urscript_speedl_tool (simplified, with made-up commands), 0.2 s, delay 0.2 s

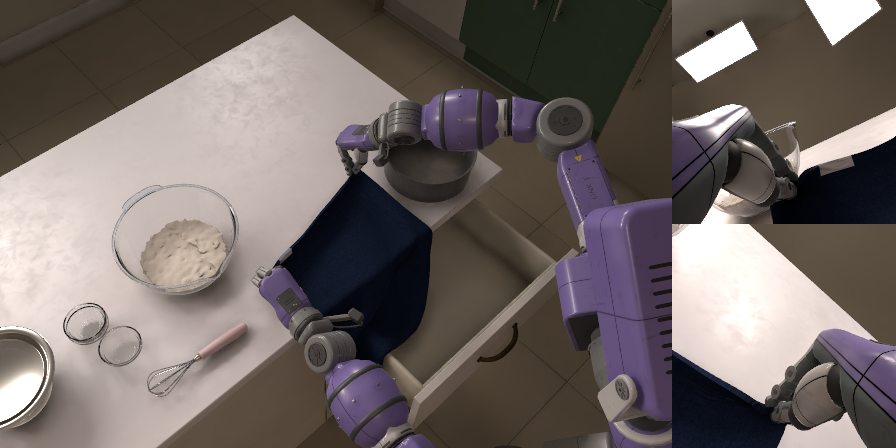R 38 1088 904, -1 100 1, -83 -1 56, 0, tips 14 40 125, 25 46 124, 5 52 126, -10 43 55. L -125 1088 626, -39 67 63, 51 73 -46, 0, tips 13 -40 125, 20 -50 126, 3 -49 126, -12 -47 122. Camera 2047, 0 82 57, 100 0 0

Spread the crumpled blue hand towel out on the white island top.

right: speedl(in_tool([-0.005, 0.014, 0.034, -0.02, 0.01, -0.02]), a=5)
right: rq_move(255)
right: set_thumb([0.000, 0.000, 0.000])
right: set_index([0.000, 0.000, 0.000])
right: set_middle([0.000, 0.000, 0.000])
right: set_ring([0.000, 0.000, 0.000])
left: speedl(in_tool([-0.002, 0.004, 0.015, 0.00, -0.02, 0.03]), a=5)
left: rq_move(254)
left: set_thumb([0.000, 0.000, 0.000])
left: set_index([0.000, 0.000, 0.000])
left: set_middle([0.000, 0.000, 0.000])
left: set_ring([0.000, 0.000, 0.000])
